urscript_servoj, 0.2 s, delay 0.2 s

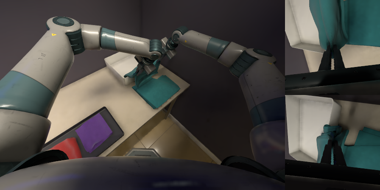R joints 80 28 -84 76 -99 60 -89, 802 -93 174, 33 35 -88, -60 -63 -48, 7. L joints 93 10 -105 95 70 -94 43, 653 50 175, 33 35 -88, -61 -63 -48, 8. Torso joints 760. Base. Camera 130 1 674, 56 2 -83, 3 -100 0
servoj([1.4035, 0.4845, -1.4664, 1.3229, -1.7323, 1.0518, -1.5470]) # right
rq_move(241) # right
servoj([1.6276, 0.1710, -1.8378, 1.6562, 1.2304, -1.6482, 0.7455]) # left
rq_move(239) # left
set_torso([0.760])
set_base([0.000, 0.000, 0.0000])

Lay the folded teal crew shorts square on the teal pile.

servoj([1.3732, 0.5614, -1.4756, 1.4307, -1.7656, 1.0274, -1.5079]) # right
rq_move(246) # right
servoj([1.5969, 0.1297, -1.8426, 1.6857, 1.2175, -1.6677, 0.8214]) # left
rq_move(243) # left
set_base([0.000, 0.000, 0.0001])
